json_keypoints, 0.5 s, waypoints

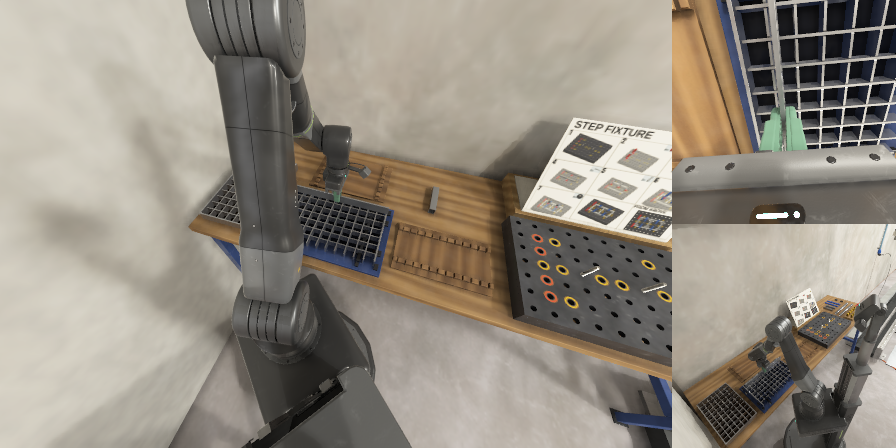R 346 -324 75, 0 0 -100, -64 76 0, 4. Base. Head -32 54. Camera -107 -40 659, 50 -30 -81, -52 -85 0
{"arm": {"points": [345.4, -324.4, 195.1, 353.7, -333.4, 75.2, 337.9, -314.7, 75.1]}, "base": [0.0, 0.0, 0.000], "head": [-0.551, 0.948]}

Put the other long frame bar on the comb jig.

{"arm": {"points": [228.1, -185.6, 193.8, 235.6, -192.1, 73.8, 222.7, -176.8, 73.9]}, "base": [0.1, 0.0, 0.000]}
